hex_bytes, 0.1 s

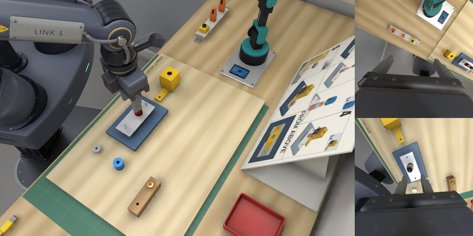R -123 574 425, 0 100 -1, 64 0 -77, 36. L 59 437 786, 0 100 0, -19 0 -98, 110. Base. Camera 1459, -2 84 55, 100 2 0

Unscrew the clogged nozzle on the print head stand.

82F7DF80E801808819AD4800800800800800800000800800800
